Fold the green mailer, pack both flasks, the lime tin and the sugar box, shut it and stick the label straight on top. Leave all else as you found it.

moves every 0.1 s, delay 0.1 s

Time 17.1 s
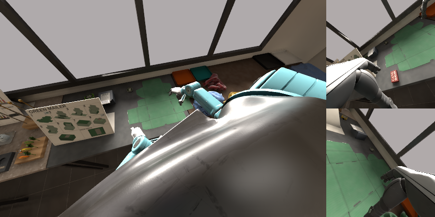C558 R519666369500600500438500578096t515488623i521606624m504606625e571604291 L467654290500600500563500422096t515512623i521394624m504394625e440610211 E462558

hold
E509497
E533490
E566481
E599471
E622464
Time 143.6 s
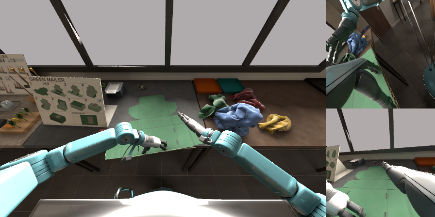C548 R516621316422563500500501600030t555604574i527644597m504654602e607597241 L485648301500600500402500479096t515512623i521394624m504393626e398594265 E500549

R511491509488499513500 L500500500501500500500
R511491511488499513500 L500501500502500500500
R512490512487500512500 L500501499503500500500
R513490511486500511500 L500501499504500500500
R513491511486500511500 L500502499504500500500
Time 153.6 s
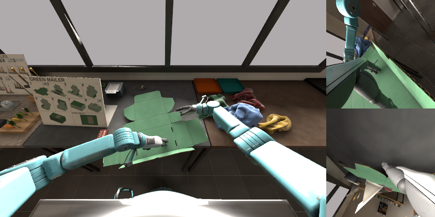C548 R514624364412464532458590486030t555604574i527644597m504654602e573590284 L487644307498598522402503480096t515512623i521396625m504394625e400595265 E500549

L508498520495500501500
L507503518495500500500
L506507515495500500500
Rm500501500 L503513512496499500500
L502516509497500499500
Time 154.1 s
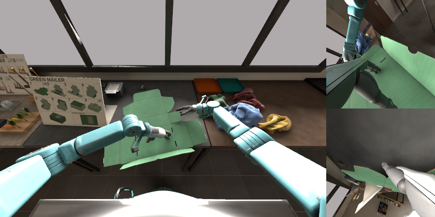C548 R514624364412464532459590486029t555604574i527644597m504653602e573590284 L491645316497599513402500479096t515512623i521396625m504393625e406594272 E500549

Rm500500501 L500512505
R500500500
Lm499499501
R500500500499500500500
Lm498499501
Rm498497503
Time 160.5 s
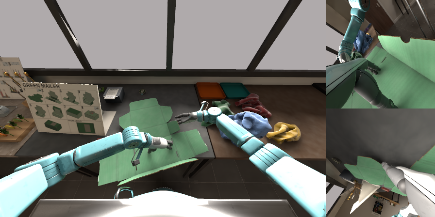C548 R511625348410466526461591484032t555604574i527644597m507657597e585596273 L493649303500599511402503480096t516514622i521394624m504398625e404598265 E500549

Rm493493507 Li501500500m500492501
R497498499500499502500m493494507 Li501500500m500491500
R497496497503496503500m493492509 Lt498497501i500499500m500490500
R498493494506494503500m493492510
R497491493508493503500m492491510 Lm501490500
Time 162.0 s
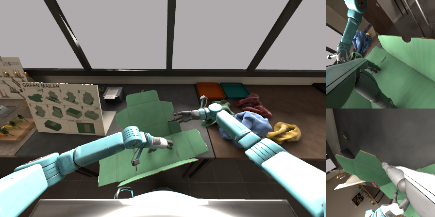C548 R511619338410461481459591508029t555604574i527644597m504653602e582594277 L493649303500599511402502481096t515513623i521394624m504390624e404598265 E500549

R499495491507492503500 Lm501500501
R499495491507492503500 Lt498496501m501501501
R500495490507491504500t502500500 Li500501500
R500496491507491504500 Lm501502501
R501497491507491503500t499500500m495492508
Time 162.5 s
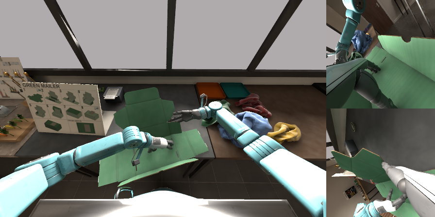C548 R513617334415463463455588517030t557604574i527644596m503653602e581593279 L493649303500599511402502480096t515513623i521394624m504390625e404598265 E500549

R501497491507491503500t499500500 Lm501503501
R501497490507491504500 Lt498495501m501504502
R501497490507490503500t499501500i500499501m496492508
R501497490507490503500 Lm501505502
R501497489507491503500i501498502 Lm501505502
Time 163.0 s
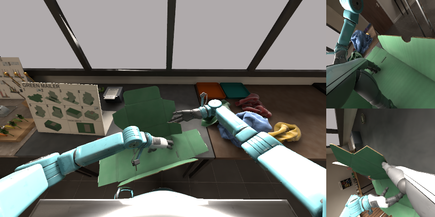C548 R514617330421467448450583523030t555604574i526645595m503653602e579591281 L493649303500599511402502480096t515513622i521395624m504391625e404598265 E500549

R501498490506492503500t501500500i501498502m497492508 Lt499494501m501506502
R500498493503494502500
R498498495500496502500i502497503 Li500499500m501507502
Rt499501500m497492508 Lt500494502
R498499497t501500500 Lt500494501m501508502
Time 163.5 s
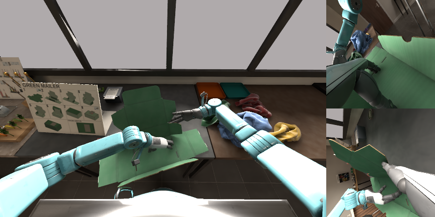C548 R515616327426471439446580526030t556604575i526644595m504653602e579591282 L493649303500599511402502481096t515512623i521394624m504391625e404598265 E500549

Rt502500499i502497503 Lt500493501i500501500
Rt497501499i502497504 Lm500508502
Rt499501499i502497504 Lt500495501m500509502
Rt498501499 Lt500497500
Rt495502499 Lm500510502
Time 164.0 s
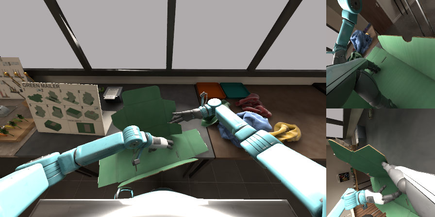C548 R515617327426471439446580526030t556604575i526644596m504653603e578591282 L493649303500599511402502481096t515510623i521395624m504392625e404598265 E500549

Rt499501499m497493507
Rt501500499 Lt500496501
Ri502496504 Lm501510502
Rt502500499
Rt502500499 Lt501495501m501510502
Rt502500499i502497504
Ri502496504m496494506
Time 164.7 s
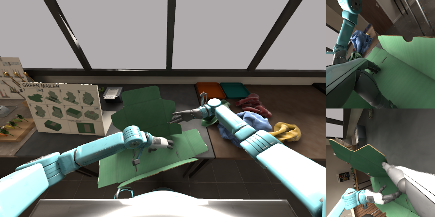C548 R515617327427470439446580526029t555604575i527644597m505653603e578591282 L493649303500599511402502481096t515511622i521395624m504393625e404598265 E500549

Rt503499498i502497504 Lm500511502
Rt503499498
Rm495494506
Rt504499499
Rt506499499i502497503m495495506
hold
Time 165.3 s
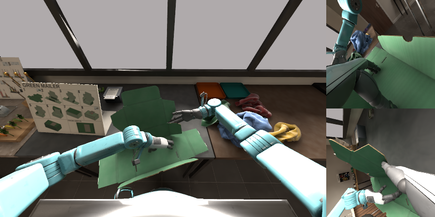C548 R515617327427470439446580526030t557603574i527644596m505653603e578591282 L493649303500599511402502481096t515511622i521395624m504393625e404598265 E500549

Rt503500499m495495505
Rt498501499i502496504m495493507 Lm501511503
Rt496502499m495492507
Rt495502499i501496504m495495505
Rt494503499 Lt500496501m500511502
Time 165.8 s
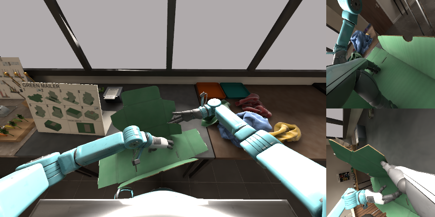C548 R515617327427470439446580526030t559603574i527643597m504653602e578591282 L493649303500599511402503481096t516511622i521395624m504394626e404598265 E500549

Rt494503499m496495505
Ri502496504
Rt498501499
Ri503496505
Rt498501500i503495506
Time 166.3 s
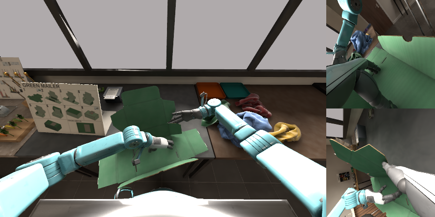C548 R515616327427470439446580526029t555604574i526644596m504653602e578591282 L494649303500599511402502481096t515511622i521395624m504394626e404598265 E500549

Ri503495505
Ri503496505
Rt499501499m497495505
hold
Ri503497504
Rt499500499
Ri503496504 Lm501510501
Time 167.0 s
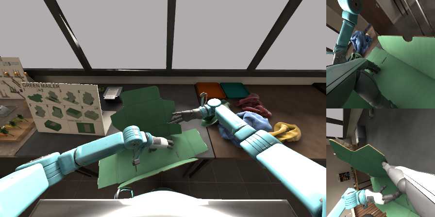C548 R515617327427470439446580526030t555604574i526645596m504653602e578591282 L494649303500599511402503481096t516511622i521395624m504394626e404598265 E500549

Lt499495501
Rt500500499i503495505
Rt502500499
Rt503500499
Lm501509502
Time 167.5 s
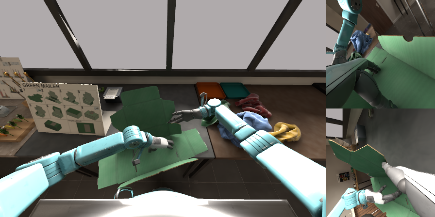C548 R515617327427470439446580525028t556604574i526640601m505653602e578591282 L493649303500599511402502481096t516511622i521395624m504394625e404598265 E500549

Rt501500500i504499500
Rt498501500i505499499
Ri505500498m496496505
Ri505500497
Rt498501500i505502496
Rt498500502i504499498
Rt499499502i503498500m497495505 Lm500508502
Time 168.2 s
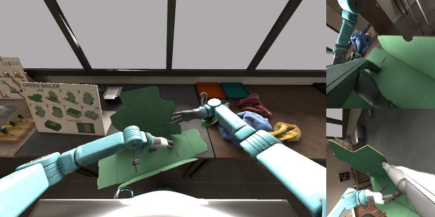C548 R515617327427470439446580525029t555604574i527643597m504654601e578591282 L493649303500599511402502481096t516511622i521395624m504394625e404598265 E500549

Rt500499502i501497503
Rt501499500i500497503m498495505
Rt502500500i499497503
Rm499495506
Rt502500499i499497503
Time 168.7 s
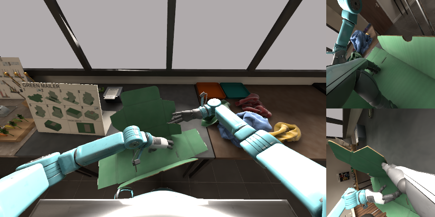C548 R515616327427470439446580525030t555603577i527642596m504654601e578591282 L493649303500599511402502481096t516511622i521395624m504394625e404598265 E500549

Lt498496501
hold
hold
hold
Lm501508502
hold
hold
Lm501507502
hold
hold
hold
Lm501507502
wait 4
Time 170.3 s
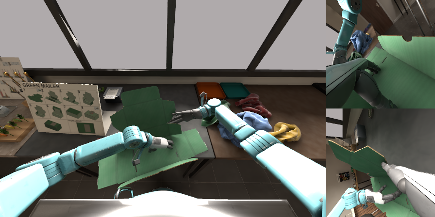C548 R515617327427470439446580525030t555603576i527642596m504655601e578591282 L493649303500599511402502481096t515510623i521395624m504394626e404598265 E500549

Lm501506502
hold
Lt499496501
hold
hold
Lm500506501
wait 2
R500500496503497502500
R501502493508496503500
R501504492510495503500
R502505492510494503500 Lm501505501
R502506492509494503500
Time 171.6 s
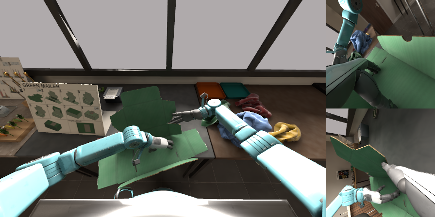C548 R516618325430476432443576532029t556603576i527642597m504653603e578591282 L493649303500599511402502481096t515510623i521395624m504394625e404598265 E500549

R501506492509494503500t500499501
R501505491509494502500m498497503 Lt498497500
R502504490509494502500
R503504489510495502500
R503504489510495502500
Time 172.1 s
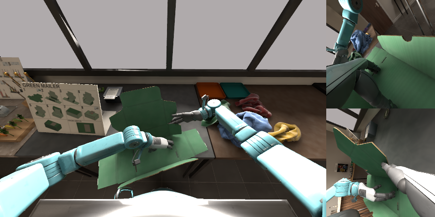C548 R518621321437487423437566540029t556602577i527641597m504652604e580592280 L493649303499599511402502481096t515510623i521395624m504393625e405598265 E500549

R503504489509494502500e507500496
R503504490509494502500i500497503
R503504490509494501500
R502505490510494501500
R502505489510494502500
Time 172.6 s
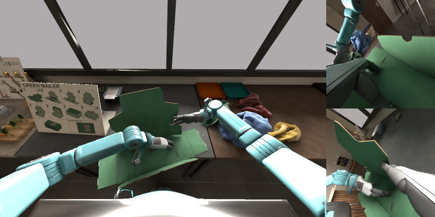C548 R520623316444501417432557547029t556602577i527641597m504652604e583592278 L493649303499599511402502481096t515510622i521395624m504393625e404598265 E500549

R502506489509494502500m498498502
R502506489509494501500 Lm500506502
R502506490510494501500
R502506490510494501500m499499502
R502506491509494501500
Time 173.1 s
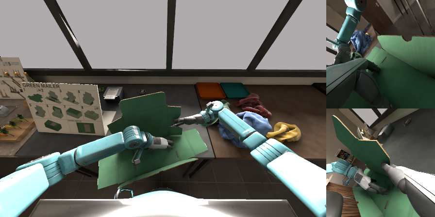C548 R521625313449515415427546551029t556602577i527641597m503651604e586593275 L493649303500599511402502481096t515510622i521395624m504393625e404598265 E500549

R503506492509494501500m500499502 Lt499497501
R504506492509493501500t500500501
R504506491509493501500m501498502
R504506492508493501500
R503504494505495500500t499501500
